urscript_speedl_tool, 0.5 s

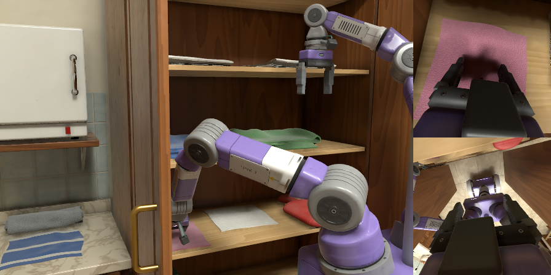R 341 -3 1116, 0 100 0, 92 0 38, 94. L -136 498 1201, -22 70 68, 95 0 31, 80. Camera 1299, 0 13 99, 100 0 0

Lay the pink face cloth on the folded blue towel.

speedl(in_tool([0.000, 0.000, 0.000, 0.00, 0.00, 0.00]), a=5) # right
rq_move(0) # right
speedl(in_tool([-0.009, 0.001, -0.006, 0.01, 0.00, -0.01]), a=5) # left
rq_move(108) # left
